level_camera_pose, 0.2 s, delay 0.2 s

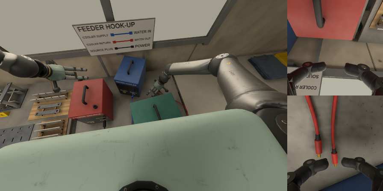R 118 802 458, -19 98 8, -66 -7 -75, 21, tips 0 -20 129, 23 102 129, 0 18 131, -23 102 129. L -439 458 353, -7 87 49, -99 0 -15, 30, tips 0 25 129, 23 -103 129, 0 -23 130, -23 -102 129. Base. Camera 846, 0 90 44, 100 0 0
R530700365481598508434493425021t500500500i500500500m500500500r500500500 L390615338493587549401500485030t500500500i500500500m500500500r500500500 B500500500

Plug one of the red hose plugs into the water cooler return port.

R527709364i500501500
